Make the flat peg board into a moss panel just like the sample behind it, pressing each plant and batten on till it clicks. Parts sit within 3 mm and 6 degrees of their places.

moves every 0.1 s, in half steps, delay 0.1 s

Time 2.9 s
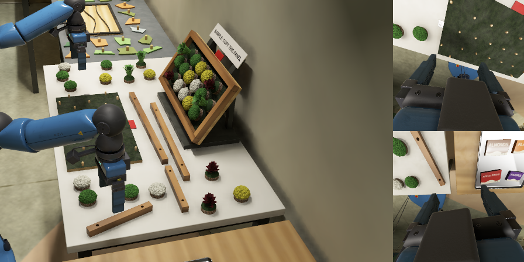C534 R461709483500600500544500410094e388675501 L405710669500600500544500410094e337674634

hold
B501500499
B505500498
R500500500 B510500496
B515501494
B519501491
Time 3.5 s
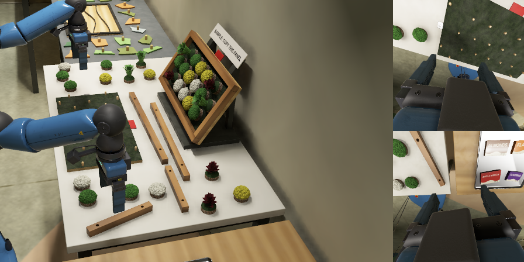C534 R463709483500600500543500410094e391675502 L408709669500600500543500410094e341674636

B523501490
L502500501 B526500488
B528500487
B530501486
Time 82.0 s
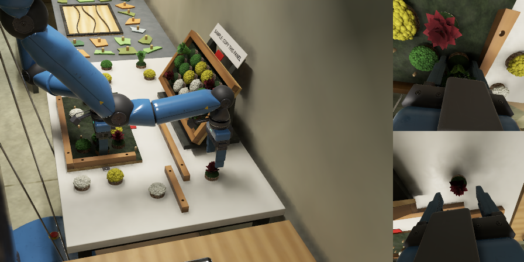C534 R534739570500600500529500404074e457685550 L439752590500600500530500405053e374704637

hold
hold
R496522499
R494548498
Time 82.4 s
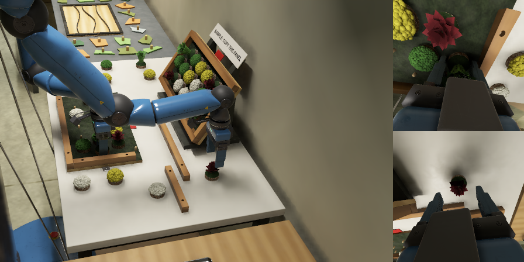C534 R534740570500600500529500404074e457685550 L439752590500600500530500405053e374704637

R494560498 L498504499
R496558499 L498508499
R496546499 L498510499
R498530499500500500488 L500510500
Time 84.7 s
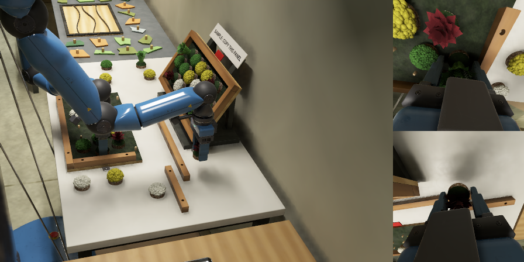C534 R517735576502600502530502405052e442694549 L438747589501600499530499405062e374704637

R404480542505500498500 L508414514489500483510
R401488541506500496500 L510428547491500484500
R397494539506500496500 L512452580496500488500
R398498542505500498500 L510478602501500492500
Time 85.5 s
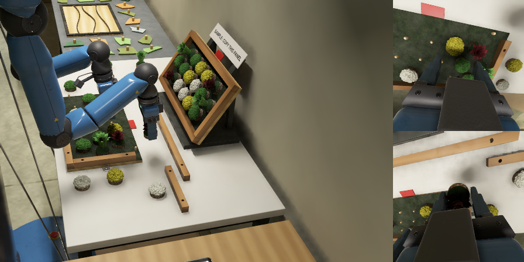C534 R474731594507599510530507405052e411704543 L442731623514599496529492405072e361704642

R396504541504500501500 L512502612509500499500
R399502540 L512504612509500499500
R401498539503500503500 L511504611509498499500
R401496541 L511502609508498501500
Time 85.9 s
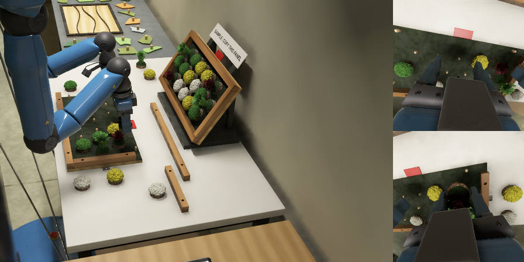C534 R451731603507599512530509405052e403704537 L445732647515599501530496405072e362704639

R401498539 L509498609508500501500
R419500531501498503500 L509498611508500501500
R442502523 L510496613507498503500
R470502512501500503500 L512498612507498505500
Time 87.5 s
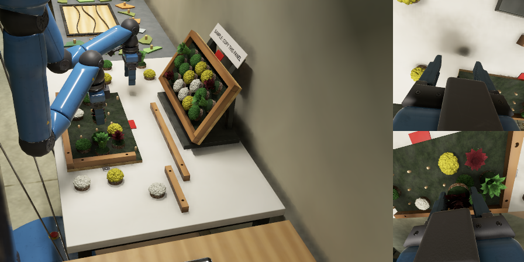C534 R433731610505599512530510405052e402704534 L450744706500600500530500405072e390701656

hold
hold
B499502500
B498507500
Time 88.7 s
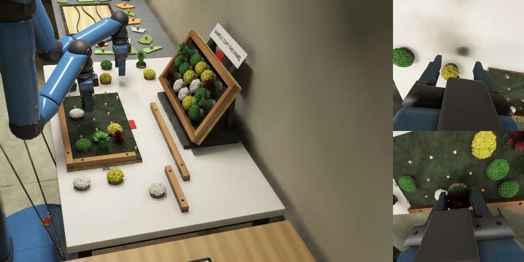C534 R417731634505599512530510405052e386704558 L435744730499600500530501405072e374701680

B488546499
B488544500
B489540500
B490536500
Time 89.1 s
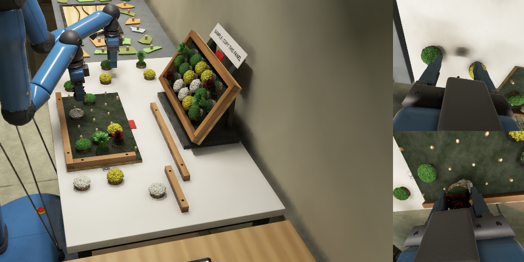C534 R406731651505599512530510405052e375704575 L424744747500600500530500405072e363701697

B492530499
B494523499
B496516500
B497509500
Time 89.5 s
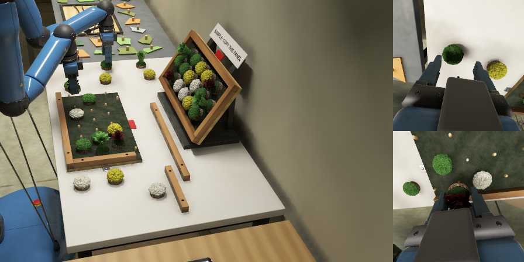C534 R400731661505599512530510405052e369704584 L418744757500600500530500404072e358701706

hold
hold
hold
hold
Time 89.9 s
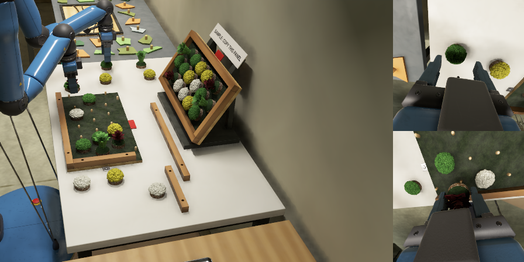C534 R400731661505599512530510405052e369704585 L418744756500600500529501404072e357701707

hold
hold
R499518504493500502500
R499536504487500506500
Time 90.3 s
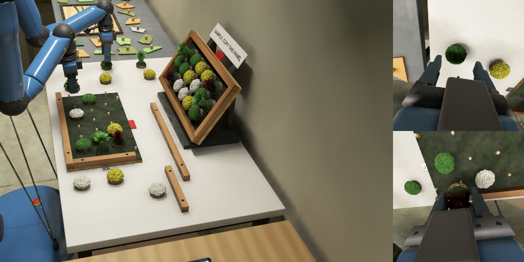C534 R400733661504599510530508405052e369704586 L417744757500600500529500404072e357701707

R499546502487500506500
R498546499490500505500
R496536499492498503500
R497524497493498502500
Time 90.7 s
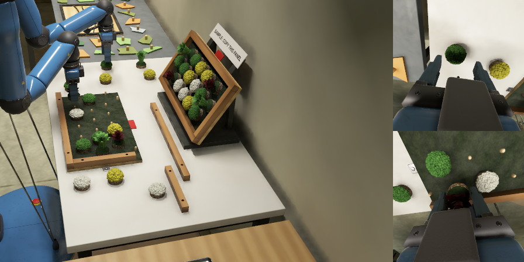C534 R399742661500600502530501405052e370704588 L418744757499600500529501404072e357701707

R499510497496500500500
R500502500
hold
hold
R501504498
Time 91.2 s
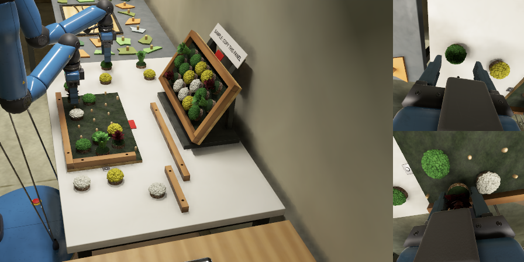C534 R399744661500600500530500405052e370704589 L418744757499600500529501404072e357701707

R501510498
R503518499
R502524501
R500522500
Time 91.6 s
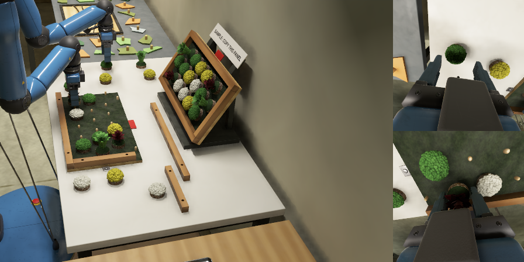C534 R400748661500600500530500405052e370704588 L418744757500600500529501404072e357701707

R500518500
R500512500
R499508502
hold
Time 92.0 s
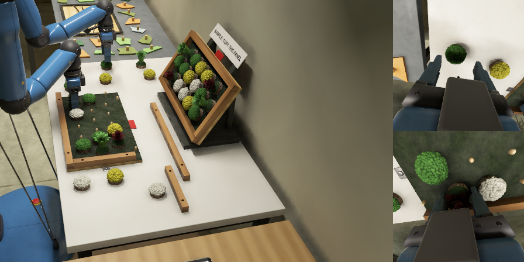C534 R400751661500600500530500405052e370704588 L418744757500600500529501404072e357701707

R500502500
hold
hold
hold
R500504500 L498526506
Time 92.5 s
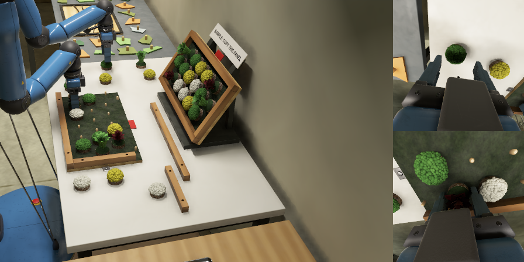C534 R400751661500600500530500405052e370704587 L418744757500600500529501404072e357701707

R499508502 L498550512
R499510502 L496550509
R499508502 L500538506500500500489
R499508502502500501500 L501528503
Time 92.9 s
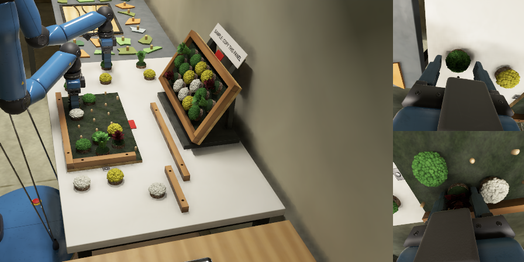C534 R400752661500600500530500405052e370704587 L417754758499600500529500404072e357701707

R499510502 L502518501
hold
hold
L501500503500500500478
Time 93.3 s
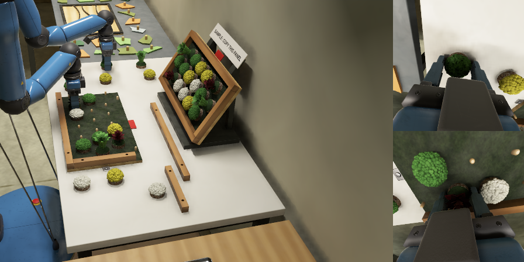C534 R400752661500600500530500405052e370704587 L417756758499600500529500404061e357701707

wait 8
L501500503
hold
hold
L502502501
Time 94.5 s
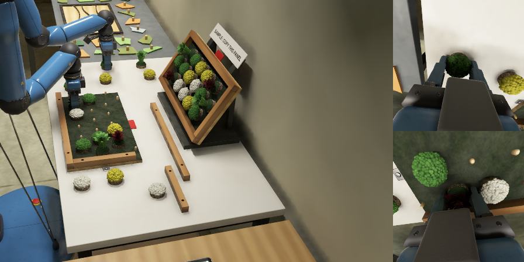C534 R400752661500600500530500405052e370704587 L417756759499600500529501404052e357701707

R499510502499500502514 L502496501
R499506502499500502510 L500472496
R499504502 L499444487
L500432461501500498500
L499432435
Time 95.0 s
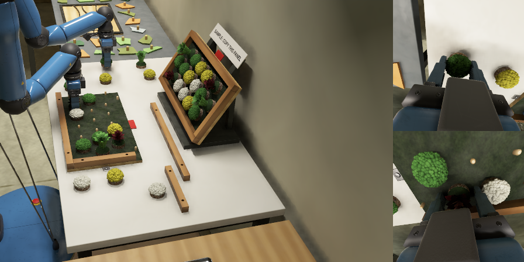C534 R400753662500600500530500405066e370704588 L418748757500600501530501404052e356701705

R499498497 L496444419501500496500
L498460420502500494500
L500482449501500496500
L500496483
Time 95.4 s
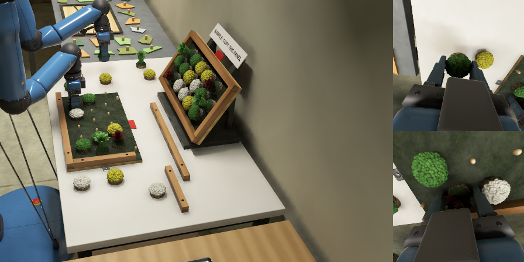C534 R400753661500600500530500405062e370704587 L417737741503600503529502404053e350703699

hold
hold
R498470499503500499500 L501500475
R500438496 L501498442501500498500
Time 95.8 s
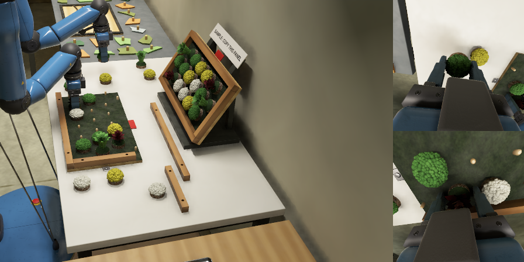C534 R400752661500600500530500405062e370704587 L417737740503600502530501405052e350703698

R511426494508502497500 L501498419
R528428489513504494510 L500500404
R552446477511506494500 L501502397499500497500
R572468468507510494500 L501502396
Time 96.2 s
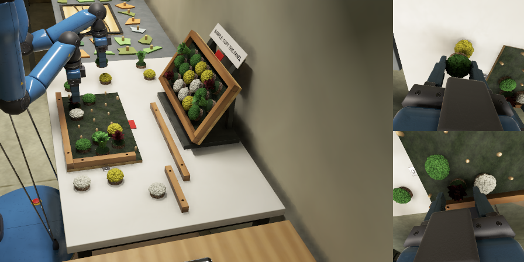C534 R404737659503600507528506404062e369704586 L418737721504600504530502405052e343704692

R580484464501512496500 L501500396496500499500
R580492464499512497500 L501500396
R579496462499512497500 L501502396496500499500
R578500459499512497500 L502504394
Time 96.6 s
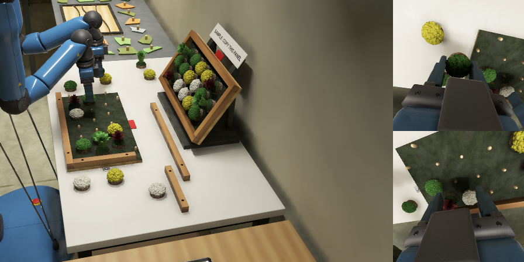C534 R421733652506599509520507402072e371704589 L418737698505600503530501405052e338704691

R578502453497512497500 L503502396496500500500
R579502451497512497500 L504502399494500500500
R578502448496512499500 L504504399
R574500447496514499500 L504506401497500503500
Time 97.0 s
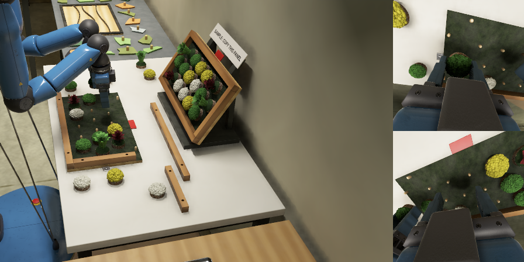C534 R438733641508599507511506401072e375704592 L418738675506600501530499405052e340704690

R566498444498514499500 L504518412496500505500
R561496442497514501500 L501534430497500507500
R555498435497516501500 L501538458500500506500
R550498429496518499500 L502534484500500504500
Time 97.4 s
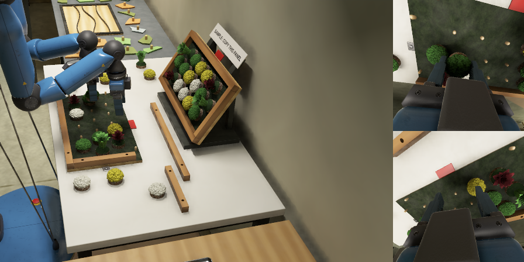C534 R452733629507600505500505400072e381703593 L418743658501600500530499405052e345704688

R537500420496518499500 L501526496
R523500412498516499500 L500520500
R509500409499516497500 L498516499500500500500
R499502412499516497500 L498510499
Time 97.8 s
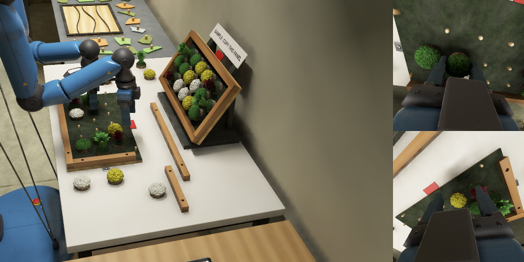C534 R460733611508600503488504401072e382703590 L419749657500600500530500405052e345704688

R487502411499516497500 L501508498
R478500412497516497500 L501508498
R467500417496514499500 L499506497
R460502419496514499500 L498508499
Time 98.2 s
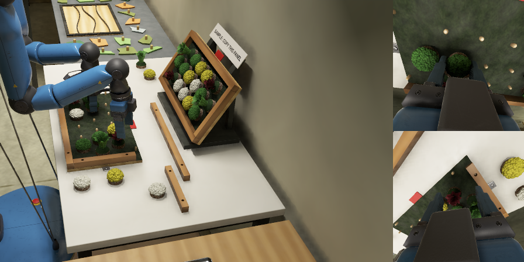C534 R456733591510599501476503403072e375704588 L419750657500600500530500405052e345704688

R460500420496514499500 L498510499
R459498422497512501500 L498514499
R458500426497512501500
R455502427497512501500
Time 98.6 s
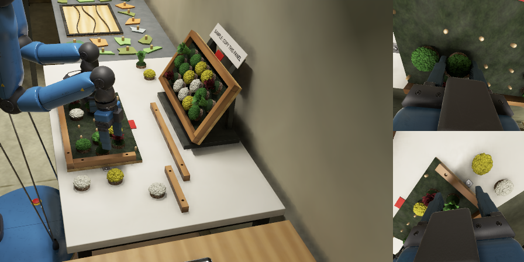C534 R447733574511599499467502406072e367704588 L419750657501600500530500405052e345704688

R451506428497512503500
R448512429497512503500
R449526431500510506500
R455536438500510511500
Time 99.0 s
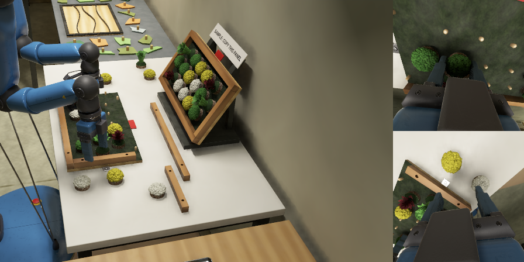C534 R436735558509600497458501409072e362704592 L419750657501600500530500405052e345704688

R464542454503508514500
R477540472506504513500
R490524488503502508500
R498508495
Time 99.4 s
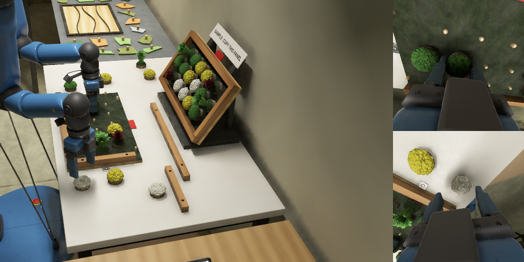C534 R429743550501600500454501411072e364704592 L419750657501600500530500405052e345704688

hold
R502500501
L496512500
L496504500
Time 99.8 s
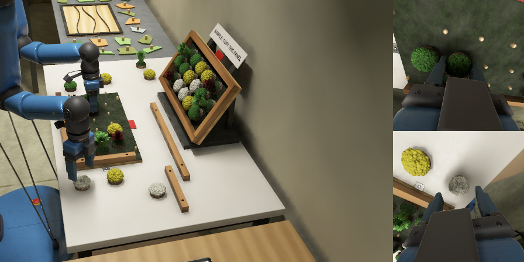C534 R429743549500600500454500411072e364704592 L419750657501600500530500405052e345704688

L496498499501500503500
L496496499
hold
L496498500
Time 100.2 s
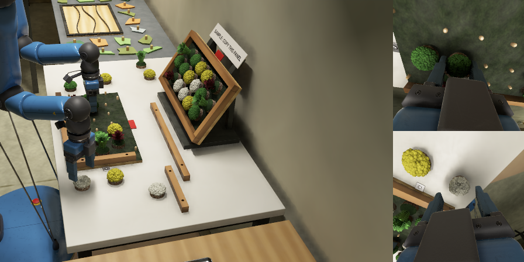C534 R429743549500600500454500411072e364704592 L418750657500600500530501405052e345704688

L494500500
L496500499
hold
L500504500
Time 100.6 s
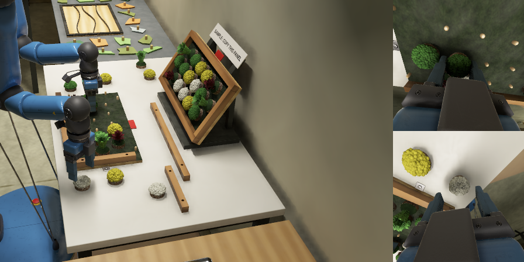C534 R429743549500600500454500411072e364704592 L418750656500600500530500405052e345704688

L500510500
L500510500
L500512500
L499514502
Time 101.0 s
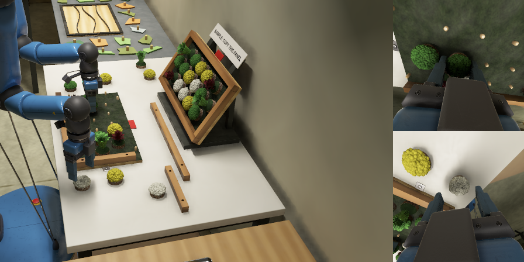C534 R429743549500600500454500411072e364704592 L418750656500600500530500405052e345704688

hold
hold
L497500501
L497488501
L500478500
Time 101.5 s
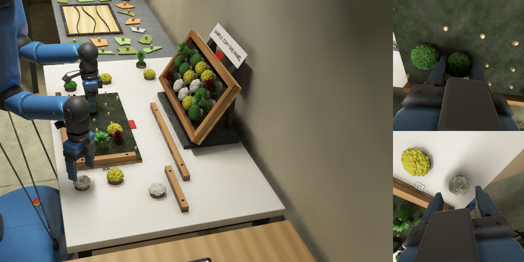C534 R429744549500600500454500411072e364704592 L417750656500600500530500405052e344704688

L500476500
L500482500
L501490498
hold
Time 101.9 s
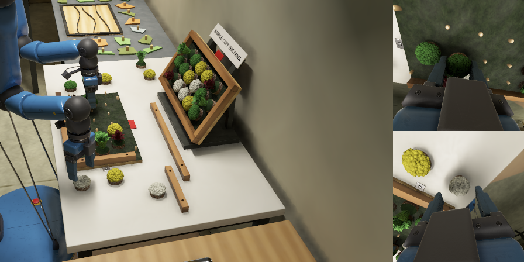C534 R429743549500600500454500411072e364704592 L418746656500600500530500405052e345704687

L502498501
hold
hold
hold
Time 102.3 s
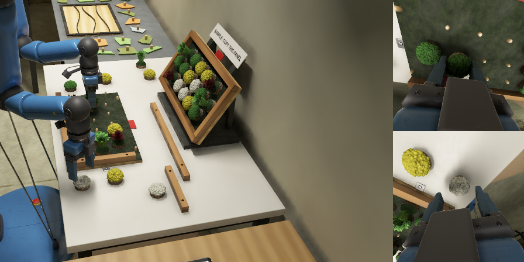C534 R429743549500600500454500411072e364704592 L418745656500600500530500405052e345704687

hold
L498500499
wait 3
L501502498
L503508499
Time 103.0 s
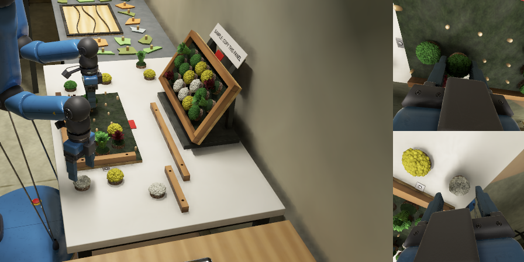C534 R429743549500600500454500411072e364704592 L418746656500600500530501405052e345704687

L502516501
L501522503
L500520500
L500514500
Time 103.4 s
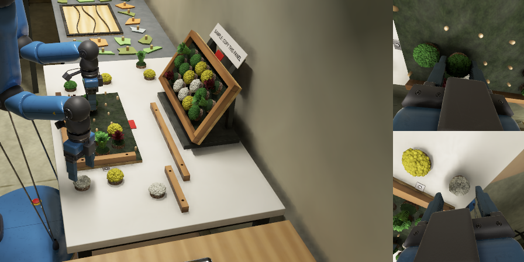C534 R429743549500600500454500411072e364704592 L418749656499600500530501405052e345704688

L501510498
L501508498
hold
L499504497
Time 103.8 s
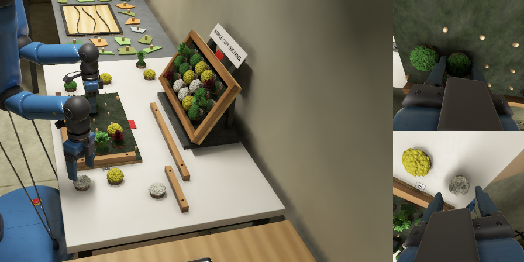C534 R429743549500600500454500411072e364704592 L418751656500600501530501405052e345704688

hold
hold
hold
R498522499 L498504499
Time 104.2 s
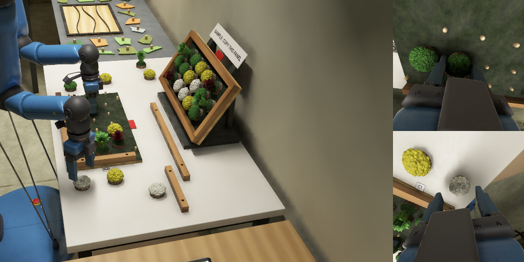C534 R429743549500600500454500411072e364704592 L418752656500600501530501405052e345704688

R496544499 L498508499
R496548499 L498512499
R499538497500500500489 L496510499
R501526498 L496510499
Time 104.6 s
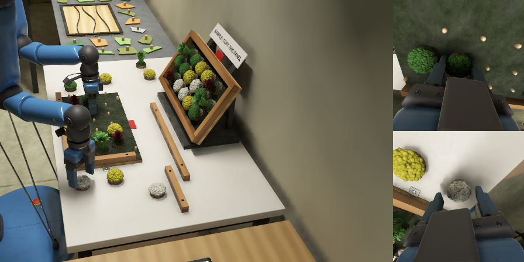C534 R429753549500600500454500411072e363704593 L418753656500600501530500405052e344704688

R502516501
L496510499
R500502500
R500500500500500500478
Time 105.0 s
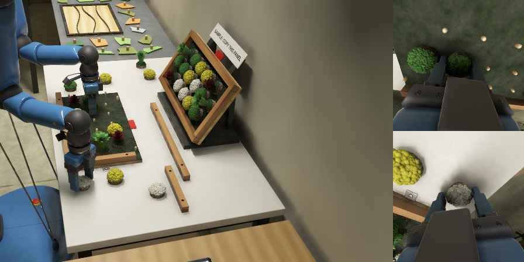C534 R429755549500600500454500411061e362704593 L418753656500600501530500405052e344704688

hold
hold
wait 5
R503500499
hold
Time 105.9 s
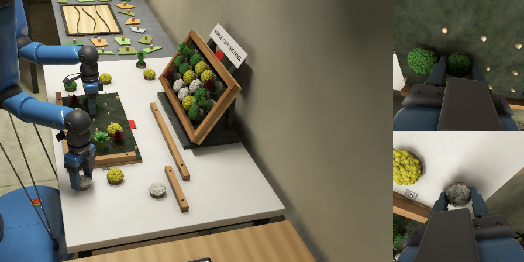C534 R429755549500600500454500411051e362704593 L418753656500600501530500405052e344704688

hold
R501500498
hold
R500494500 L496510499499502502514
R503470503 L496508499499502502509
R510446508500498500500 L496504499
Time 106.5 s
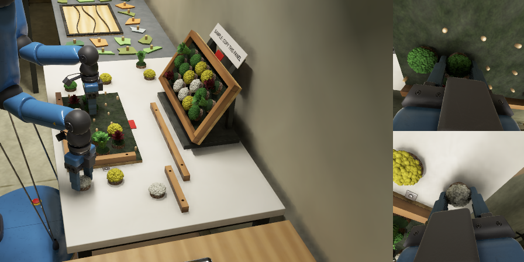C534 R429754549500600500454500411051e363704592 L418753656500600501530500405052e344704688

R527434530499492497500
R542434552497488492500
R550446564495486490500
R547460563497486490500
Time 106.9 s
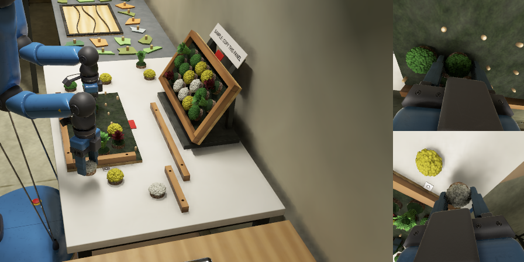C534 R436740557504600498459499409051e364704590 L418754656500600500529501404061e344704688

R529478541500490494500
hold
hold
hold
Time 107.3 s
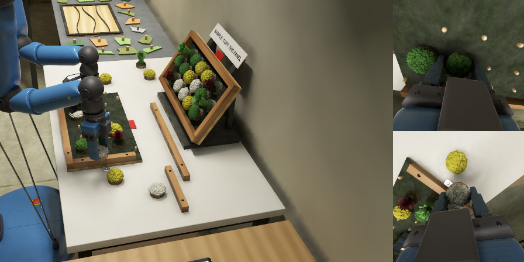C534 R441736564508600497465500406051e365704589 L418754656500600500529500404061e344704688

hold
L500500500
hold
R499502502
